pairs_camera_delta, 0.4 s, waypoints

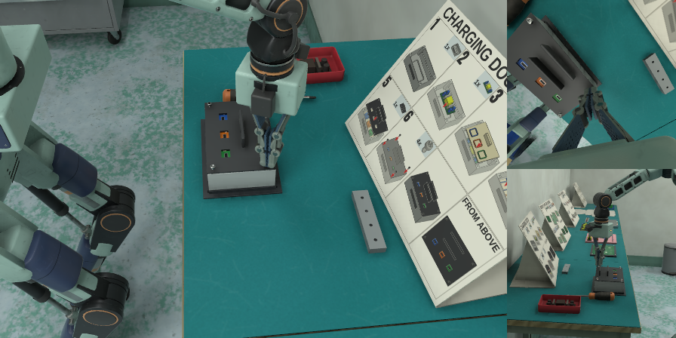R 27 -24 842, 0 68 73, 95 23 -22, 0. Base. Camera 687, 0 -68 -74

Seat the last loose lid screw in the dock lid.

position x=+0 y=+2 z=+1 rotation rx=-0.2 ry=-0.1 rz=-0.1 grip=+10 | base forward=+0 left=+0 turn_left=+0.0
